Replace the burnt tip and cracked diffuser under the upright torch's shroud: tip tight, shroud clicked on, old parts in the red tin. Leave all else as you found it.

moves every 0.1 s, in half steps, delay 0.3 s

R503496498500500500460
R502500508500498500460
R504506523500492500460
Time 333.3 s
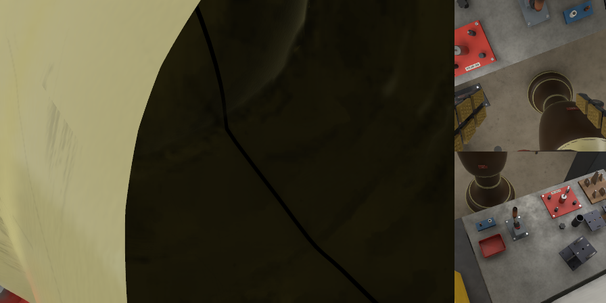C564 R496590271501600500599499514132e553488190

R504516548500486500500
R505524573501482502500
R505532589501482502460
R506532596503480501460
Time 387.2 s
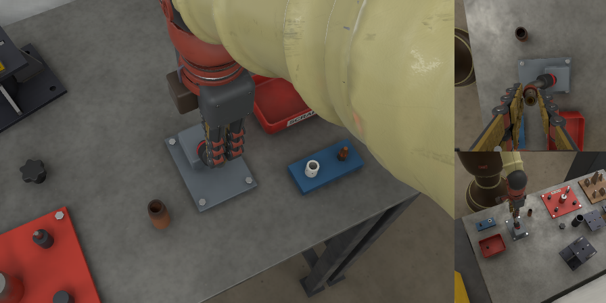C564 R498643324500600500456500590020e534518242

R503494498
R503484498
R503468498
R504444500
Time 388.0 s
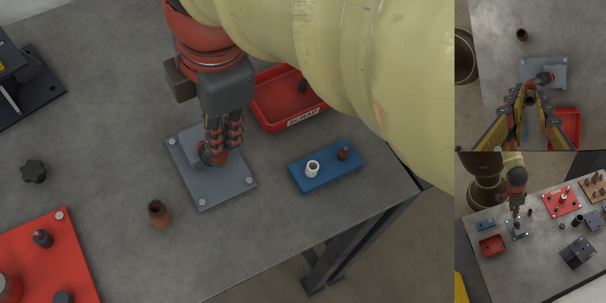C564 R498636324501600500456500590017e535515240

R554506584
R560516590
R559520588
R554536580
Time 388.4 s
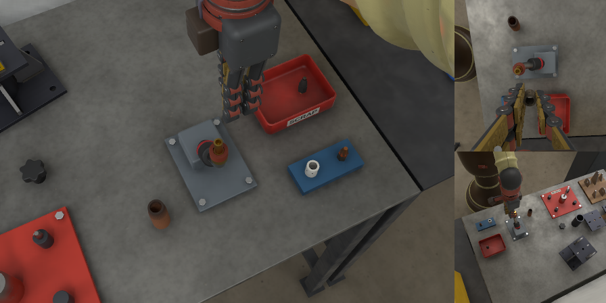C564 R504631335500600499456501590017e537516244

R548556569
R537578550
R524590535
R514586517
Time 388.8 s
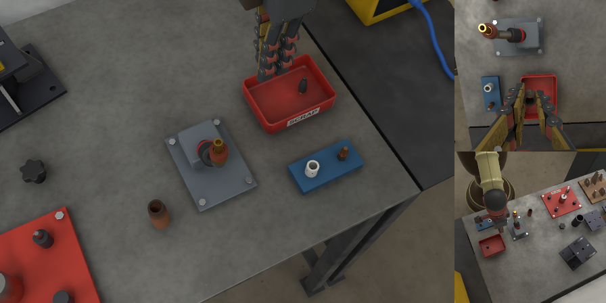C564 R516637353500600499456501590017e541527257

R507572505
R502548496
R502528495
R501512497
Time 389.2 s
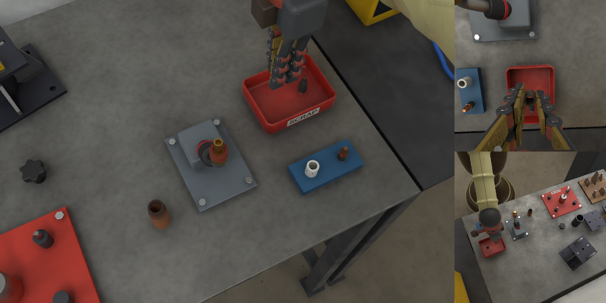C564 R520655360500600499456501590017e542540266

hold
hold
hold
R517496506
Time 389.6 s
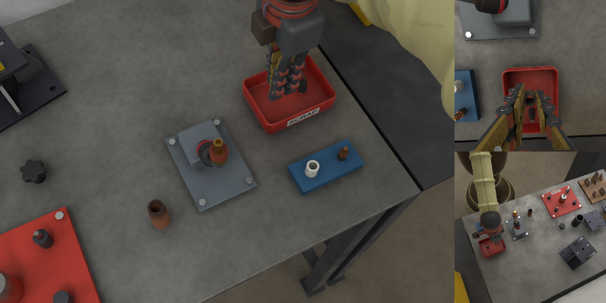C564 R520661360500600500456500590017e542543268

R531500515
R534514515
R526530510
R516542505
R504540500
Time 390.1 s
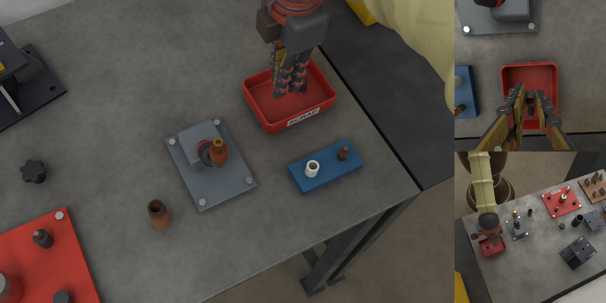C564 R523662361500600500456500590017e543545269

R501530497
R501518497
R503506498
R503500498
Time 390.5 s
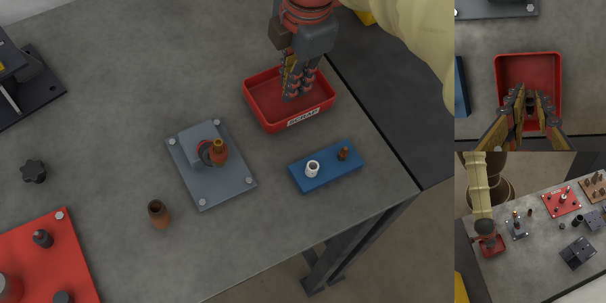C564 R526670363500600499456501590017e544550272

hold
hold
R501496497500500500515
hold
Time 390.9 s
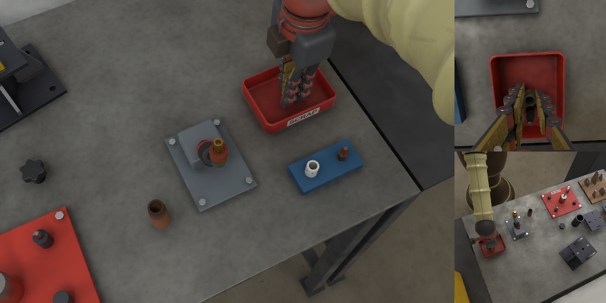C564 R526673363500600500456500590017e544552272

hold
hold
hold
hold
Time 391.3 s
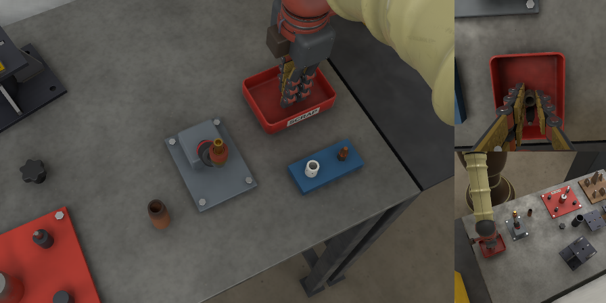C564 R526673363500600500456500590017e544552272

hold
hold
R502488496
R502470496
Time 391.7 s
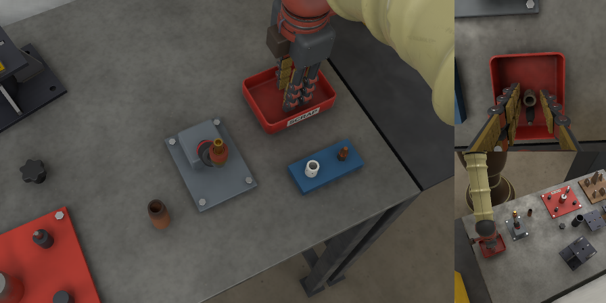C564 R526673363500600500456500590032e544552272

R502446496
R502424496
R505422481
R509438458
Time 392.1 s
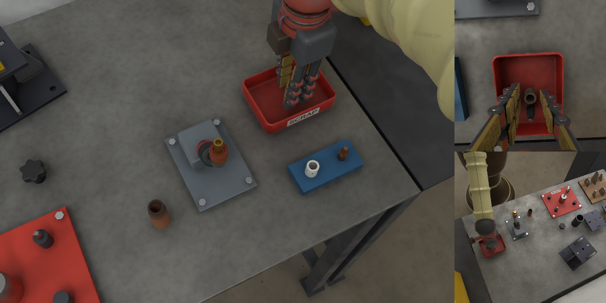C564 R526669363500600500456500590032e544550272

R515464429
R520482409
R523492398
R522498393
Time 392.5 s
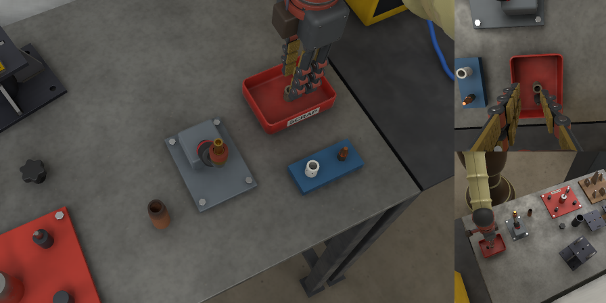C564 R527656357500600500456500590032e545539266

R519506404
R517516421
R512522447
R507522471
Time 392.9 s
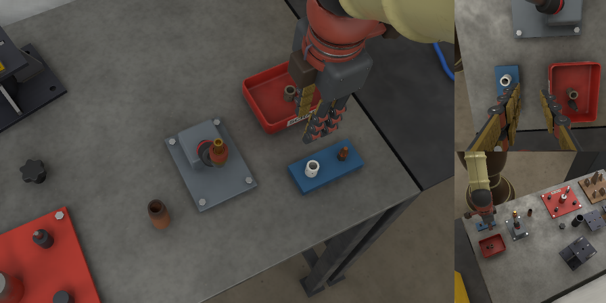C564 R531655336500600501456499590032e548525254

R503516489
hold
hold
Re499498510
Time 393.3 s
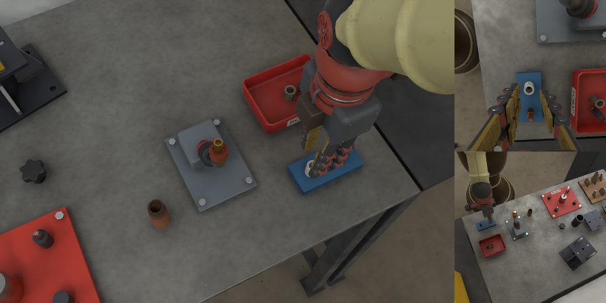C564 R533660327500600500456500590032e549522249

hold
hold
hold
hold
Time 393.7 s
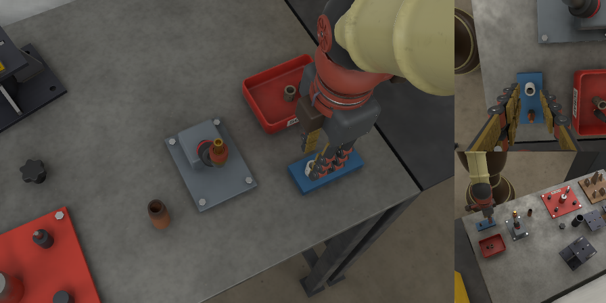C564 R533661327500600500456500590032e549522249

R503510498500500500505
R503524498
R502534496
R502532499
R501526497501500502505
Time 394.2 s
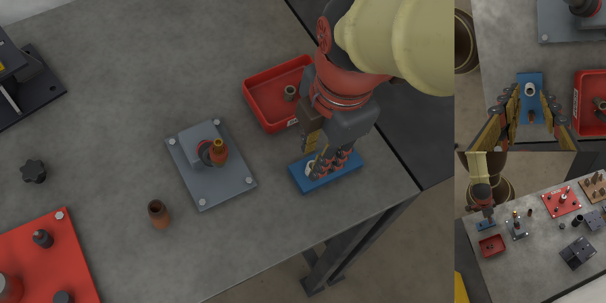C564 R533662327500600500456500590032e549522250

R501518497
R502506496502500499497
hold
R502496499500500500500
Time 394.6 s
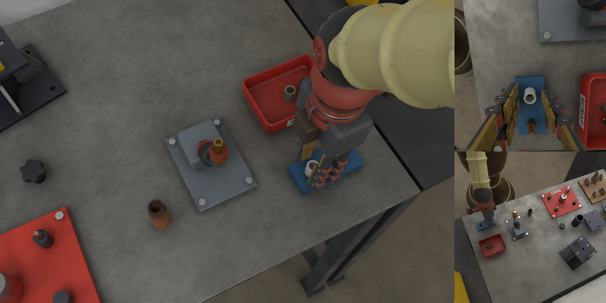C564 R533669327500600500456500590037e548526253

R502498499500500500507
hold
hold
hold
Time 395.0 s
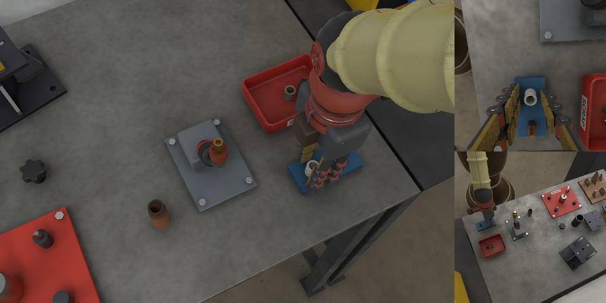C564 R533670327500600500456500590034e548527253

R502496496501500502479
hold
hold
hold
hold
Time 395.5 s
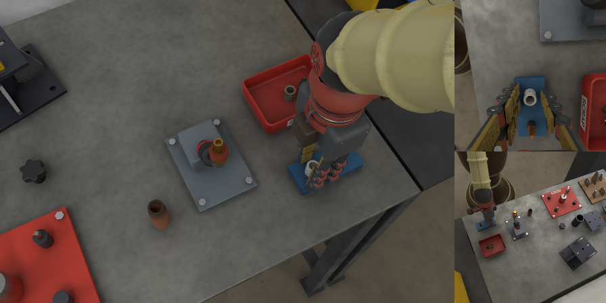C564 R533670327500600500456500590034e548527253

R502496499
hold
hold
hold
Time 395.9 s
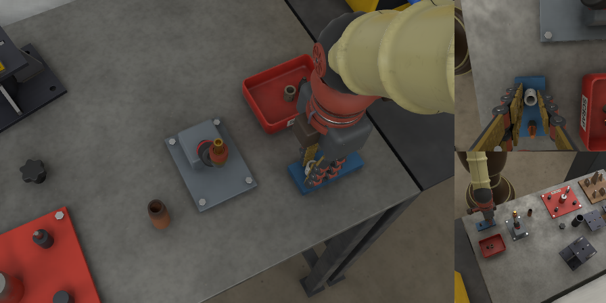C564 R533670327500600500456500590020e548527253

hold
R502486499
R502468499
R502440499
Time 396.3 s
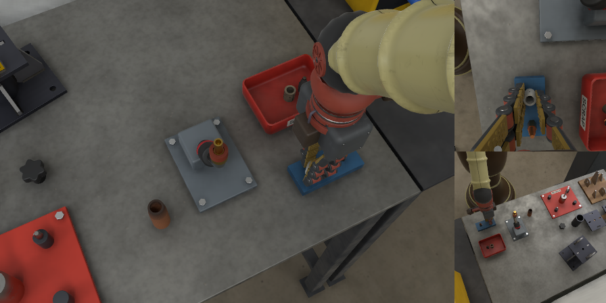C564 R533670327500600500456500590017e548527253

R502412496
R499392498
R496384498
R482390496497500499500
